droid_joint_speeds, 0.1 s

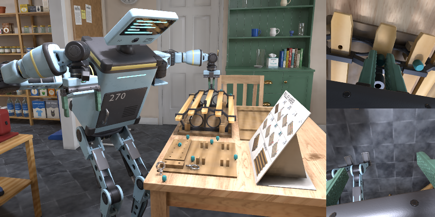R joints 138 76 -85 119 -76 107 -134, 402 -381 1006, 0 0 -100, 0 -100 0, 110. L joints 112 133 -86 82 97 -88 -105, 40 772 909, 0 1 -100, 81 59 1, 15. Torso joints 355. Base. Camera 1349 -829 1250, -73 64 -23, 66 75 -2

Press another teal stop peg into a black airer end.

[-0.01, 0.03, 0.00, 0.00, -0.01, -0.01, -0.03, 0.00, -0.05, 0.03, 0.10, 0.04, 0.02, -0.06, 0.02, 1.00, 0.000, 0.000, 0.000, 0.00]
